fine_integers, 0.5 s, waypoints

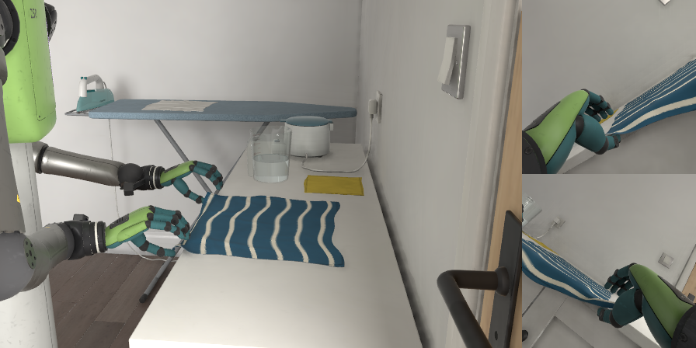R 342 -84 19, 81 3 -58, 58 1 81, 37, tips 15 21 125, 21 73 125, 4 73 125, -12 74 122, -28 76 109. L 444 211 18, 77 -26 -59, -56 18 -81, 38, tips 15 -21 124, 21 -73 125, 4 -74 125, -12 -74 122, -28 -76 109. Camera 320 -1061 442, 19 94 -28, 98 -20 0
34237,-8433,1918,16352,16796,8774,3714,1514,2103,12460,2133,7314,12541,400,7320,12522,-1235,7377,12182,-2759,7584,10920,44443,21099,1765,-14108,19508,-9999,3779,1473,-2058,12439,2097,-7296,12544,409,-7377,12520,-1239,-7374,12170,-2774,-7580,10922

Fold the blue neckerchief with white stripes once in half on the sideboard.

33633,-8549,1060,16343,16795,8764,1657,1517,3159,12344,2122,6187,12538,399,6292,12516,-1236,6039,12189,-2773,6357,10926,43894,21334,869,-14120,19510,-9998,1746,1476,-3023,12446,2099,-6155,12542,408,-6410,12515,-1240,-6085,12177,-2790,-6351,10928
